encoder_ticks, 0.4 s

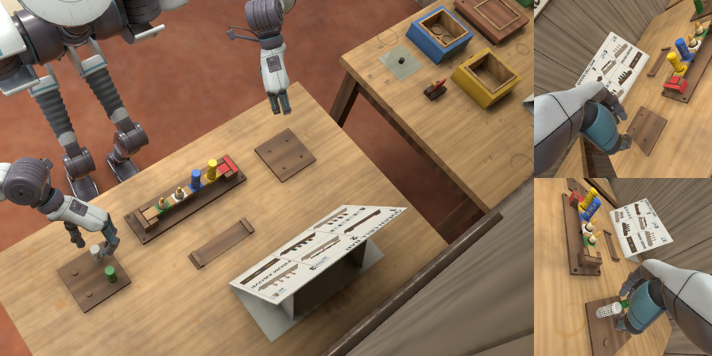R joints 130 72 -85 132 71 -59 12, 651 -227 105, 28 -16 -95, 66 75 7, 43, tips 22 26 154, 30 89 155, 6 90 154. L joints 149 91 -88 136 79 -75 20, 567 391 190, 15 21 -96, -93 37 -7, 32, tips 21 -32 153, 30 -84 154, 6 -84 154. Torso joints 280. Base. Camera 1194 -291 1449, -31 36 -88, 57 81 14
3530,2867,1086,3547,2861,1373,2183,43,22,26,154,30,89,155,6,90,154,3744,3082,1046,3590,2948,1194,2281,32,21,-32,153,30,-84,154,6,-84,154,280,0,0,2048

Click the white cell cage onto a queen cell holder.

3501,2870,1076,3552,2825,1393,2193,43,21,26,154,30,90,154,6,90,154,3744,3082,1045,3590,2948,1195,2281,32,21,-31,153,30,-84,154,6,-84,154,281,0,0,2048
